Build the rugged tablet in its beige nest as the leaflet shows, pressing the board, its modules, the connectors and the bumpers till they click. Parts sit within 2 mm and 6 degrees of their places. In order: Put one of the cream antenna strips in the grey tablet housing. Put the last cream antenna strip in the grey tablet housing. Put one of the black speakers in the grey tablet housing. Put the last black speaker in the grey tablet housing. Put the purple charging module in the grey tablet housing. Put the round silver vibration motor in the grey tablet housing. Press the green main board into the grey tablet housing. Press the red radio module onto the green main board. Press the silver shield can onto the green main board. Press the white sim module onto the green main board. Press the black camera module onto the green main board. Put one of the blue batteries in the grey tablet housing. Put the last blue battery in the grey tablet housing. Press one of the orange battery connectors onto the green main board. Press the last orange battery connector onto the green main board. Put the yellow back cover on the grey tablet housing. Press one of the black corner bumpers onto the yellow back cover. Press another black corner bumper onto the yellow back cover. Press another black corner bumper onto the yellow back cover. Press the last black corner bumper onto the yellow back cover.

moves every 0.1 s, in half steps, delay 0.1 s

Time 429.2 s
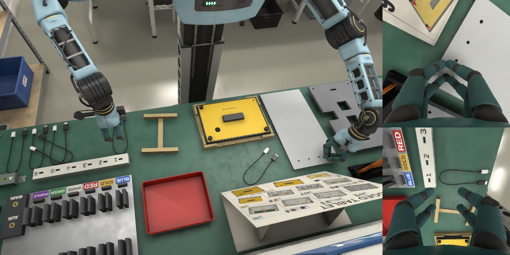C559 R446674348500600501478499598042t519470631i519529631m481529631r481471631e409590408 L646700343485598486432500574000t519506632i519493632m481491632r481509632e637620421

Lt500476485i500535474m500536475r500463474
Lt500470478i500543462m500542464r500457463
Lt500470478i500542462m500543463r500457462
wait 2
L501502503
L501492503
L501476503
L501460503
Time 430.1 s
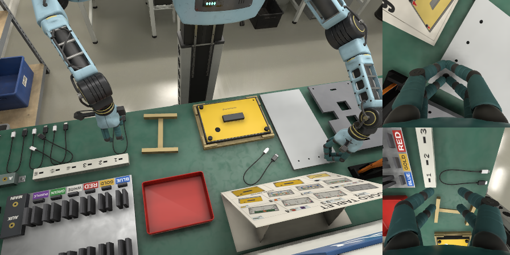C559 R446674348500600501478499598042t519470631i519529631m481529631r481471631e409590408 L646700343485598486432500574000t519503630i519494631m481492631r481507631e638620421

L500452504
L500458504
L498472503
hold
hold
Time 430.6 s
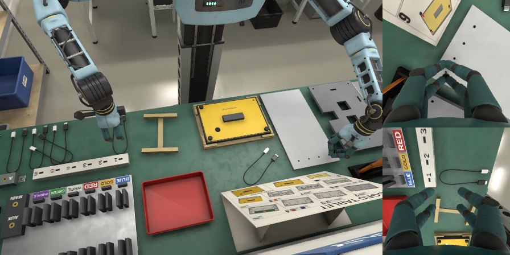C559 R446674348500600501478499598042t519470631i519529631m481529631r481471631e409590408 L646692343485598485432500574000t519503630i519494631m481492631r481507631e641618424

hold
hold
L501488503
L497478505
L484472516
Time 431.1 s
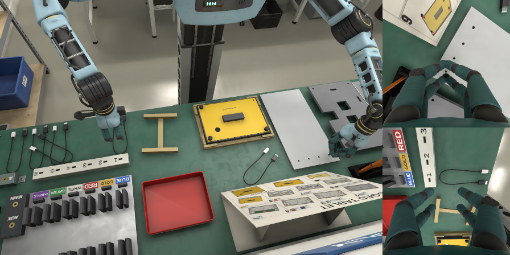C559 R446674348500600501478499598042t519470631i519529631m481529631r481471631e409590408 L646691343485598486432500573000t519503630i519494631m481492631r481507631e642617424

L466472531
L446482549
L430490564
L423496568
L423498568
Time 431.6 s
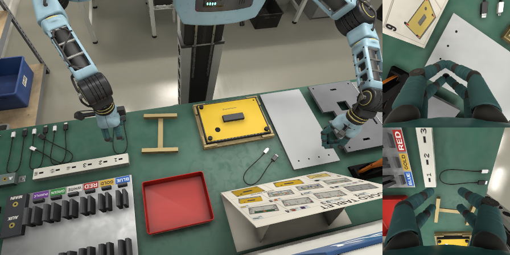C559 R446674348500600501478499598042t519470631i519529631m481529631r481471631e409590408 L637687351486598485432501573000t519503630i519494631m481492631r481507631e647615432

L433500558
L447500548
L466500531
hold
hold
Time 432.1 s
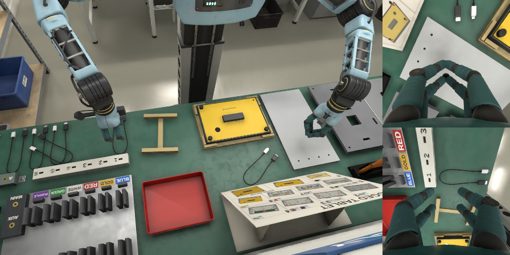C559 R446674348500600501478499598042t519470631i519529631m481529631r481471631e409590408 L626686360485598485432501574000t519503630i519494631m481492631r481507631e650614441

hold
hold
hold
B495496500
B485489500
B474482500
